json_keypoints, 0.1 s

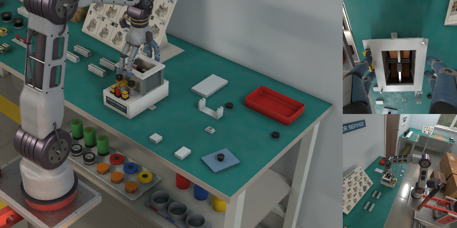R 768 34 138, -1 0 -100, 100 -2 -1, 119, tips 19 -69 147, 18 66 147, -18 66 147, -18 -68 147. Base. Camera -389 -1053 1100, 62 51 -59, 64 -76 2
{"arm": {"points": [768.8, 33.8, 258.4, 697.9, 35.6, 139.2, 837.2, 32.2, 137.7], "thumb": [18.6, -68.9, 147.2], "index": [18.4, 66.5, 147.0], "middle": [-18.4, 66.1, 147.2], "ring": [-18.4, -68.4, 147.0]}, "base": [0.0, 0.0, 0.000]}

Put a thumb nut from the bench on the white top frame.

{"arm": {"points": [768.9, 33.8, 258.5, 695.4, 35.6, 139.3, 839.8, 32.2, 137.8], "thumb": [18.6, -69.7, 147.2], "index": [18.4, 69.4, 147.0], "middle": [-18.4, 69.1, 147.2], "ring": [-18.4, -70.7, 147.1]}, "base": [0.0, 0.1, 0.000]}
